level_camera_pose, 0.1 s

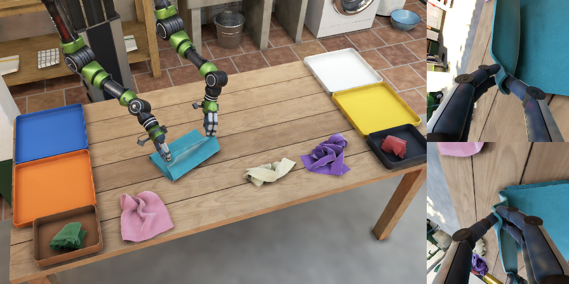R -196 1276 1065, 34 88 -33, -47 46 76, 0, tips 0 -7 147, 12 5 147, -12 5 148. L -22 1275 1206, -1 60 -80, -43 72 54, 0, tips 0 8 147, 12 -4 148, -12 -6 148. Base. Camera 1393, 0 74 67, 100 0 0
R451819516534588467453546576000t500500500i500500500m500500500 L494819551499560420457572554000t500500500i500500500m500500500 B500500500

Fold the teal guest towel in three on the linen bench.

R447822522538585463456551574000t500512495i500491496m500491496 L490822558496558418457573553000t500488495i500510496m500509496
